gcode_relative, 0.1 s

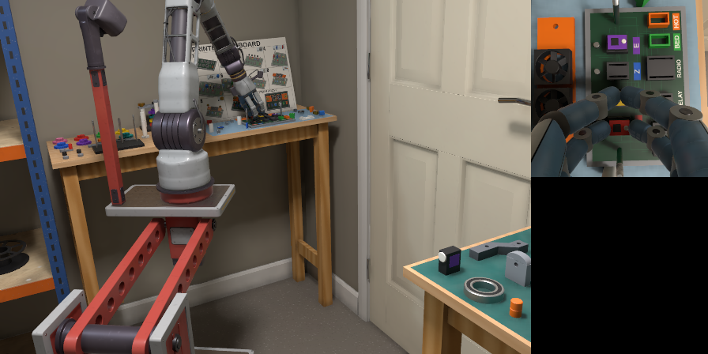R 813 -138 887, 22 -32 -92, -83 -56 0, 0, tips 18 -6 146, 18 8 146, -18 16 146, -18 -17 146. Base. Camera -1076 -506 1272, 93 17 -32, 16 -98 -6

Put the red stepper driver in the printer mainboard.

G91 G1 X0.0 Y0.0 Z0.0 A0.0 B0.0 C0.0 S23.4
M100 (thumb) 0.0 -5.6 0.0
M100 (index) 0.0 4.2 -0.1
M100 (middle) 0.0 3.2 0.0
M100 (ring) 0.0 -3.0 0.0
